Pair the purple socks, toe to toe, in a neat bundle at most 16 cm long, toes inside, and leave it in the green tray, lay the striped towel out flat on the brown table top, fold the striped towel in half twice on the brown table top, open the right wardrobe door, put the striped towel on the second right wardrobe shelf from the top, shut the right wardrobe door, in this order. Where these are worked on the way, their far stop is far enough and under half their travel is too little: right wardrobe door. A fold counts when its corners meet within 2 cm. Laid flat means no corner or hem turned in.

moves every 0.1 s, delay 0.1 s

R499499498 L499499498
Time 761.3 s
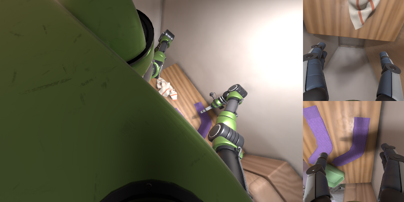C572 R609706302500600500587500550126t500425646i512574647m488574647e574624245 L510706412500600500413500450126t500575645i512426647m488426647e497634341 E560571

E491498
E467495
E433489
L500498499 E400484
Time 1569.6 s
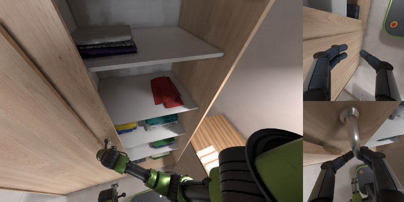C546 R426692317495583555599499511000t500495642i512506644m488515647e526660259 L429763268487587548521550416029t500524645i512478647m488477647e446654188 E486546

Rt500512493i500486492m500476489
hold
R500499499501500501500
hold
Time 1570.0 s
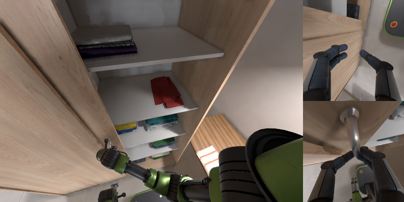C546 R427692317495583555599498511000t500495642i512505644m488514646e526660259 L429763268488587548521550416029t500524645i512478647m488477647e447654188 E486546

Rt500514493i500487494m500478491
R501499499500500500500
hold
hold
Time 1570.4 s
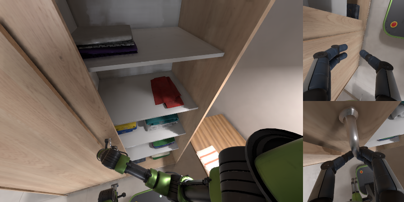C546 R427692317495583555599499511000t500494642i512505644m488514646e527660259 L429763268488587548521550416029t500524645i512478647m488477647e447654188 E486546

R500500499
R501499499
hold
hold
hold
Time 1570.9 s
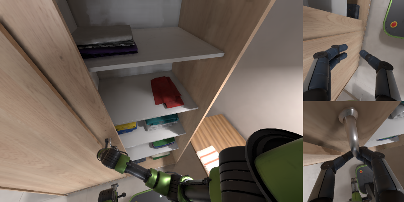C546 R427692317495584555599498511000t500494643i512504644m488513646e527660259 L429763268488587548521550416029t500524645i512478647m488477647e447654188 E486546

Rt500514492i500489494m500481492
R500499499t500506497i500495498m500491497
R500498498501500501500t500499500i500501500m500501500
Rt500498500i500502500m500502500
Rt500497500i500503500m500503500
R500499498501500501500t500496500i500503499m500503499
Rt500493501i500509500m500505500
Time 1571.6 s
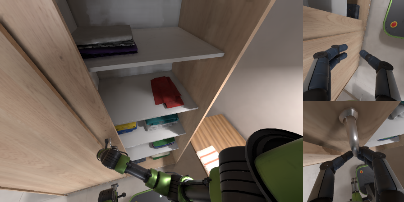C546 R427692317495583555599499511003t500491643i512508645m488516647e527660259 L429763268488587548521550416029t500524645i512478647m488477647e447654188 E486546

R501499499t500492502i500511501m500505500
Rt500493502i500511501m500503500
Ri500507501m500499500
Rt500495501m500500501
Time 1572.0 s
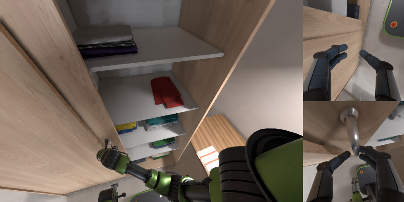C546 R427692317494583556599500511019t500483644i512518646m488521646e528660259 L429763268488587548521550416029t500524645i512478647m488477647e447654189 E486546

Rt500493500i500504500m500503500
Rt500494500
Rt500496500i500503500m500503500
Rt500497500m500502500
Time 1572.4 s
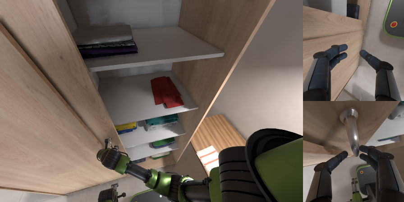C546 R427692317494583556599500511029t500477645i512523646m488523646e528660259 L429763268488587548521550416029t500524645i512478647m488477647e447654188 E486546

Ri500502500
Rm500502500
R503500495m500501500
R505500489
R508500483
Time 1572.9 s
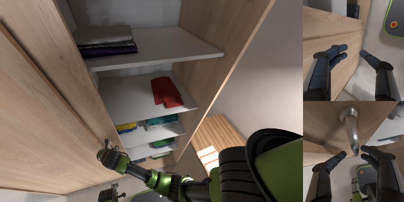C546 R427692317494583556599500511034t500474645i512525646m488525647e528660259 L429763268488587548521550416029t500524645i512478647m488477647e447654188 E486546

R510500480t500499500m500501500
R510500479
R509500480
R507500485
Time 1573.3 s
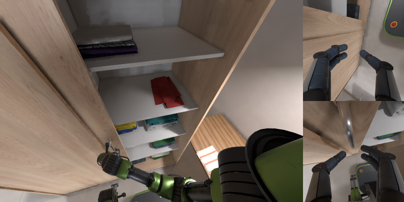C546 R429692311494583556599500511035t500473645i512525646m488526647e531661257 L429763268488587548521550416029t500524645i512478647m488477647e447654189 E486546

hold
hold
hold
R501499499
hold
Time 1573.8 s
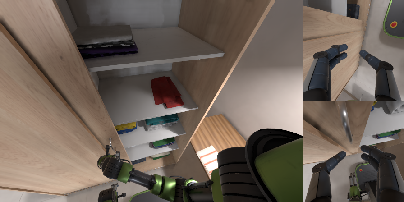C546 R431692308494583556599500511035t500473645i512525646m488526647e533661256 L429763268488587548521550416029t500524645i512478647m488477647e447654189 E486546

hold
hold
R502500499
hold
R502500499
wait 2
R501499499 E502496
E508476
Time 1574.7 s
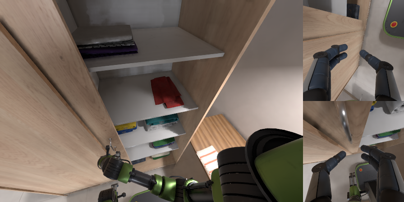C546 R431692308494583556599500511035t500473645i512525646m488526647e534661256 L429763268488587548521550416029t500524645i512478647m488477647e447654189 E486546

E517445
E525416
E529403
E526411
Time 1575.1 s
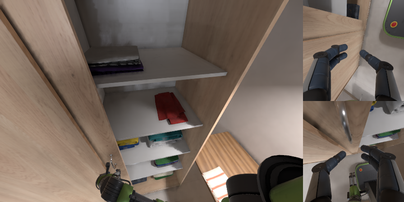C536 R436696310497583556600500505035t500473645i512525646m488526647e535665252 L431767270490587549516550415029t500524645i512478647m488477647e445658190 E489536

E518440
hold
hold
hold
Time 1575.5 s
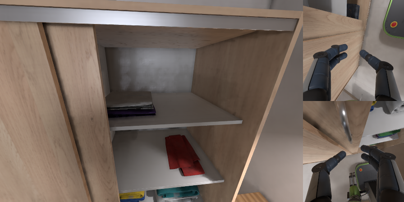C518 R444703314503583556600500496035t500473645i512525646m488526647e538673248 L436775275495587550508550414029t500524645i512478647m488477647e442666194 E494518

hold
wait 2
R505500499501499499500 Lt500501500i500499500m500499500
R509501499501497498500t500499500i500501500m500501500 L501500500
R516502499502495496500 L501499501501500500500
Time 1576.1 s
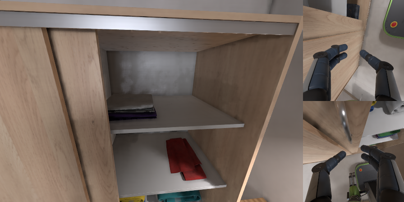C517 R445704314503583556600499496036t500473645i512525646m488526647e538673248 L436775275495587550507550414030t500524645i512477647m488477647e442666194 E494517

R521504499502494495500i500502500
R525506498503493494500 L502499501502499500500
R528508497503492493500t500499500m500501500 L502499502502499501500t500501500i500499500m500499500
R530510497503491492500 L502499502502499501500
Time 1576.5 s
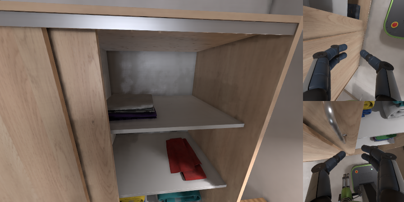C517 R451705314504581558600494502038t500472645i512527646m488527647e542674246 L436775276495586551508551414031t500525646i512477647m488477647e441666194 E494517

R532512498504490492500t500499500i500501500m500502500
R532514498504490492500m500501500 L502499502502499500500
R531514499504490492500t500499500i500502500m500501500 L502498502t500501500i500499500m500499500
R531515499504491492500m500501500 L502498503502499500500
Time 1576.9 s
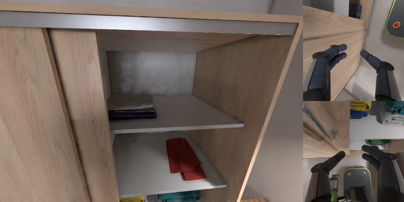C517 R460709314504578562598485512040t500471645i512528646m488528647e550674242 L437775277494585552508553415032t500525646i512476647m488476647e440666194 E494517

R531516500504490492500t500498500m500502500 L502498503502499501500t500502500i500498500m500498500
R531518499504489491500 L503499503503499501500t500501500m500499500
R531520499505486489500t500498500i500502500m500502500 L504499504504499501500t500502500i500498500m500498500
R531522498506485487500 L505499504505498501500
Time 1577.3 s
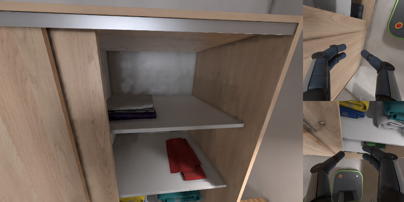C517 R469714314504575566594475523043t500469645i512529646m488530647e557674238 L437774278493584554509555417036t500527646i512474647m488474647e439666194 E494517

R531525499506483486500t500498500m500502500 L506498505506498501500t500502500i500498500m500498500
R531528500507483485500m500501500 L508497507506498501500
R532531501507483485500t500498500i500502500m500502500 L509497508506498501500t500502500i500498500m500498500
R532533500507483485500 L509496510506498501500
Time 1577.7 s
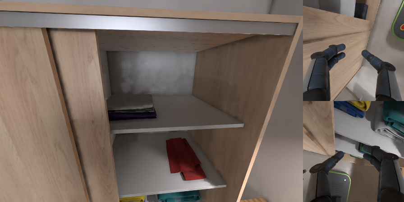C517 R479722314503570571584460536046t500468645i512531646m488531647e563673233 L439774280491580559510560420039t500529646i512472647m488472647e435666193 E494517

R533535500506483486500t500498500i500502500m500502500 L509496510506498501500t500502500i500498500m500498500
R532534499506482486500 L510496511506498501500
R531533499506482486500t500498500i500502500m500502500 L512495511506498501500t500502500i500498500m500498500
R530532498507482486500 L513495512506498501500
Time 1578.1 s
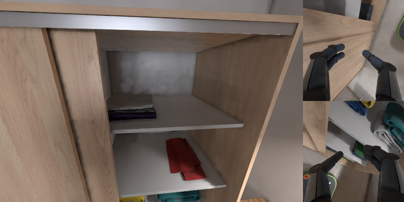C517 R489732314499565576569445548050t500466645i512533646m488533647e568671228 L442773283488576564511565425043t500531646i512470647m488471647e430666195 E494517

R528531498507483485500t500498500i500502500m500502500 L513495513506497501500t500503500i500497500m500497500
R528531496507482485500 L514495513507497501500t500502500
R527530495507482484500i500502500m500502500 L515495514508497501500t500503500i500497500m500497500
R526530492507481484500 L516495515509497502500
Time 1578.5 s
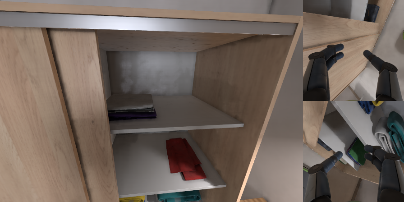C517 R497742313494559580549432554053t500464645i512534646m488534647e570670224 L446771287485571568512570430048t500533646i512468647m488468647e425667198 E494517

R525530491507481484500t500498500i500502500m500502500 L517495517510496502500t500503500i500497500m500497500
R524530489507481484500 L518494518510496502500
R524530487507481484500i500502500 L518493519510496501500t500503500i500497500m500497500
R523529485507481484500m500501500 L518493519510496501500t500502500
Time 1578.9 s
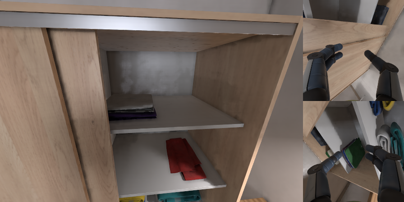C517 R505752311487555583524421556056t500463645i512536646m488536647e571669221 L451769293481564575513577438053t500536646i512465647m488466647e421668204 E494517

R522529483507481485500t500499500m500502500 L519492521510496502500t500502500i500497500m500497500
R521526483507482485500 L518492521510497502500
R519524483506484486500t500499500i500501500 L517492520509497502500t500502500
R515519485505487489500 L514494517507498501500
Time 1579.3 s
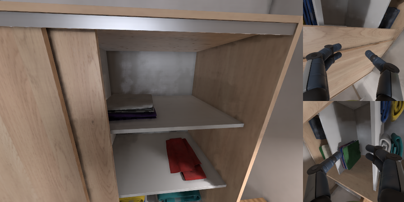C517 R512760306479551583500415552058t500462645i512537646m488538647e573668218 L456767299477555580514584447058t500538646i512463647m488463647e421670211 E494517

R511514488504489491500 L512496513505498501500
R506508492 L507498508
L504499504502499500500
L501499502
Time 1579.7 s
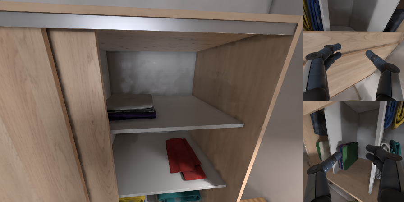C517 R515765302474550583486413548059t500462645i512537646m488538647e574667217 L459765303474550583514586452059t500539646i512462647m488463647e422671215 E494517

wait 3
R500500500
hold
hold
R499500501
hold
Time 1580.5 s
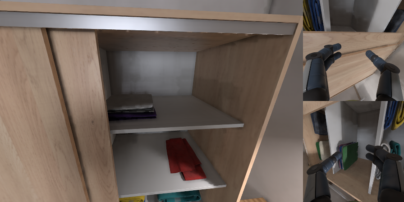C517 R515765302474550583485413548059t500462645i512537646m488538647e574667217 L460765304474550583515587453059t500539646i512462647m488463647e423671216 E494517

hold
R500500500
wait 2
B500500498
B501500493
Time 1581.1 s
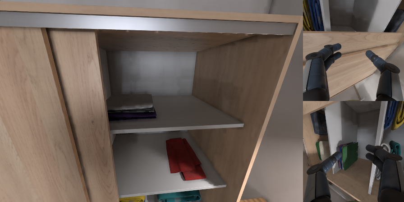C517 R515765302474550583485413548059t500462645i512537646m488538647e574667218 L460765304474550583515587453059t500539646i512462647m488463647e423671216 E494517

B502500486
B503500478
B503500470
B504500463
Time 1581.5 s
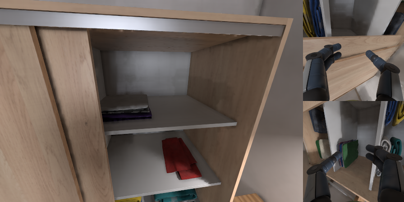C517 R515765302474550583485413548059t500462645i512537646m488538647e574667218 L460765304474550583515587453059t500539646i512462647m488463647e423671215 E494517

B505500456
B507500449
B507500443
B507499438
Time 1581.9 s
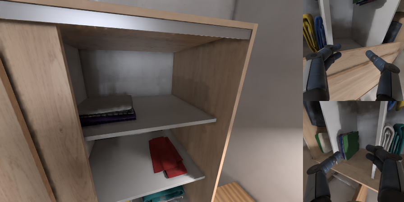C517 R515765302474550583485413548059t500462645i512537646m488538647e574667219 L460765304474550583515587453059t500539646i512462647m488463647e423671214 E494517

B508499433
B509500428
B509500423
B509499420
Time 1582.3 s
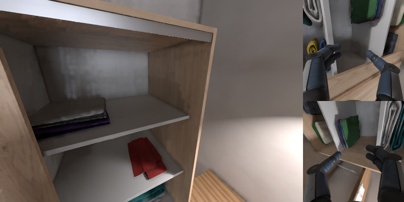C517 R515765302474550583485413548059t500462645i512537646m488538647e574667219 L460765304474550583515587453059t500539646i512462647m488463647e423671213 E494517

B510499418
B510499417
B510499415
B510499415
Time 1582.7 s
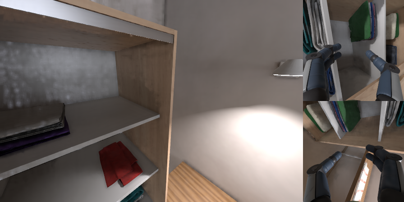C517 R515765302474550583485413548059t500462645i512537646m488538647e574667219 L460765304474550583515587453059t500539646i512462647m488463647e423671213 E494517

B510500415
B510500416
B510499418
B510499421
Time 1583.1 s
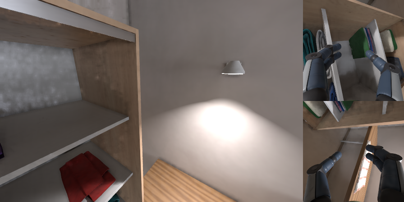C517 R515765302474550583485413548059t500462645i512537646m488538647e574667219 L460765304474550583515587453059t500539646i512462647m488463647e423671213 E494517

B509500424
B509500427
B508499432
B508499437
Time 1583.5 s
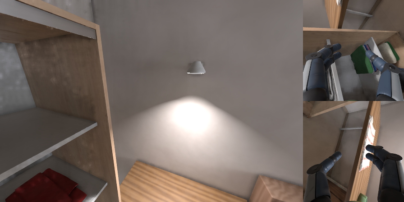C517 R515765302474550583485413548059t500462645i512537646m488538647e574667219 L460765304474550583515587453059t500539646i512462647m488463647e423671213 E494517

B507500443
B506500449
B505500456
B504500462
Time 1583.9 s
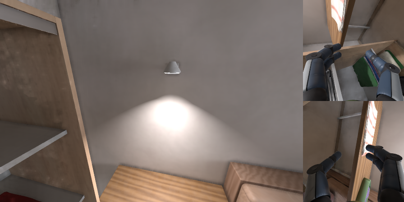C517 R515765302474550583485413548059t500462645i512537646m488538647e574667218 L460765304474550583515587453059t500539646i512462647m488463647e423671214 E494517

B504500469
B503500477
B502500485
B501500493
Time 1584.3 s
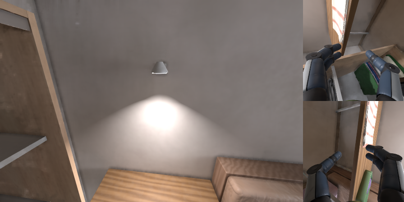C517 R515765302474550583485413548059t500462645i512537646m488538647e574667218 L460765304474550583515587453059t500539646i512462647m488463647e423671215 E494517

hold
hold
hold
E502511
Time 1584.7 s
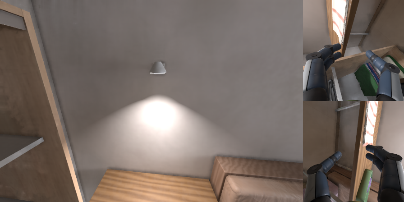C517 R515765302474550583485413548059t500462645i512537646m488538647e574667217 L460765304474550583515587453059t500539646i512462647m488463647e423671216 E494517

E505537
E509572
E513604
E515623
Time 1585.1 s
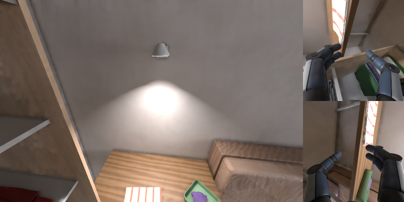C528 R517761302476550583486413548059t500462645i512537646m488538647e574663216 L461761305476550583514587452059t500539646i512462647m488463647e423667217 E496527

E515626
E514611
E510581
hold
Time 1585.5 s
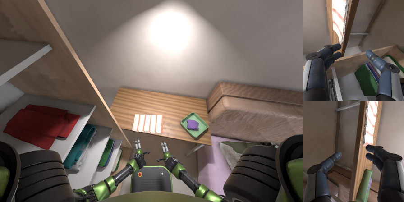C557 R521749305481550584489413549059t500462645i512537646m488538647e573651216 L466749311481550585511587452059t500539646i512462647m488463647e422655226 E499557

hold
hold
hold
hold
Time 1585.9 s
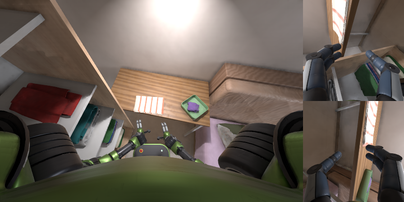C563 R522747306482550585490413549059t500462645i512537646m488538647e573649216 L467747313482550585510587451059t500539646i512462647m488463647e422653229 E500563

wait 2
R500502502t500499500i500501500m500501500 L500501503i500499500m500499500
R500504505t500498500i500502500m500502500 L500503507t500502500i500498500m500498500
R499506509 L500506513
R499508513500501500500t500497500i500503500m500503500 L500508517500501500500t500503500i500497500m500497500
R499511516m500502500 L499510522
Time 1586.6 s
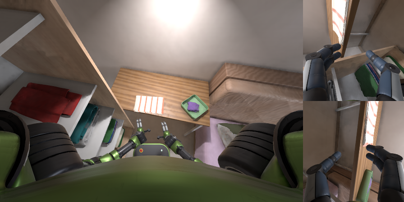C563 R522748307482550585490413549061t500460645i512539646m488539646e571649217 L467748315482550585510587451062t500540646i512461647m488461647e424653229 E500563

R498512519t500497500i500503500m500503500 L499511524t500503500i500497500m500497500
R497512521500501500500 L497511524t500502500
R497511522t500497500i500503500m500503500 L497510524500501500500t500503500i500497500m500497500
R497509523 L497508523t500502500
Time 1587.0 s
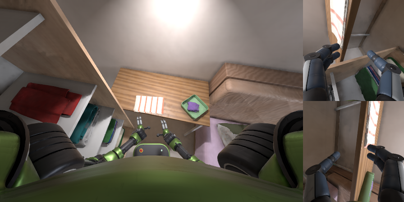C563 R521751313483550585490413549067t500457645i512541646m488542647e566651220 L467751322483550585510587451067t500543646i512459647m488459647e430655232 E500563

R497507524500501500500 L498506523m500498500
R496505524 L498504524500501500500
R496504524 L497503524
R495502526 L497502525
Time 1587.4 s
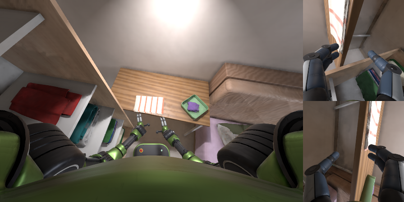C563 R521754320483550585491413549070t500456645i512543646m488543646e561653226 L466753329484550585509587451071t500545646i512457647m488457647e435655236 E500563

R496501527 L496500524
R495500529 L496499523
R495499529 L496500522
R495499528 L497500521
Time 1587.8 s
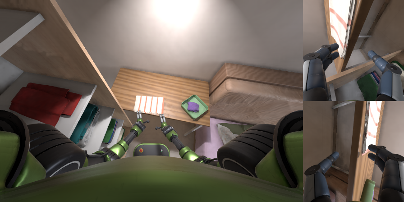C563 R519755329483550585491413549071t500455645i512543646m488543646e556655232 L465754337484550585509587451071t500545646i512457647m488457647e438656241 E500563

R496498526 L497501519
R497499522 L498501517
R498500517 L498501514
R498502514 L498501512
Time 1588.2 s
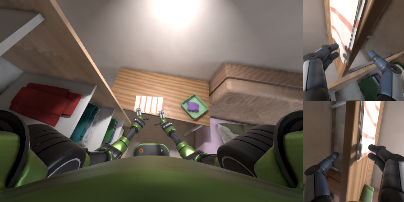C563 R518754337483550585491413549071t500455645i512543646m488543646e553656238 L464754343484550585509587451071t500545646i512457647m488457647e441656245 E500563

R499503511 L498502511
R499504509 L499504508
R499505506 L499505507
R499505503 L499505503
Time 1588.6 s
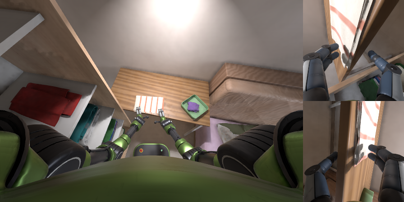C563 R517755341484550585491413549071t500455645i512543646m488543646e551656242 L464755347484550585509587451071t500545646i512457647m488457647e443656249 E500563

R499505501 L499505501
R500505499 L500504500
R500504499 L500504499
R500504500 L500503499
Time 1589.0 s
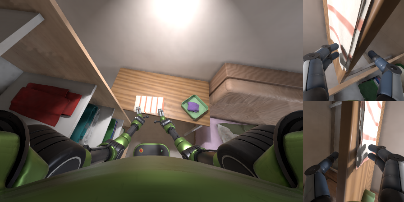C563 R517757342484550585491413549071t500455645i512543646m488543646e550656244 L464757348484550585509587451071t500545646i512457647m488457647e444655251 E500563

R500503500
R500502500 L500501499
hold
hold
